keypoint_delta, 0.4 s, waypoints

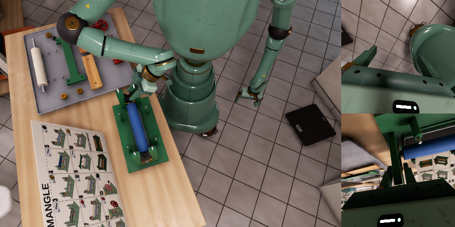R -148 795 449, -61 76 -20, 31 0 -95, 30. L 464 1244 649, 0 100 -1, -99 0 17, 110. Base. Camera 1765, 1 91 42, 100 -1 0

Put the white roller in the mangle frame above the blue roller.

R494428498501501500500501500 L500500500 B500500500
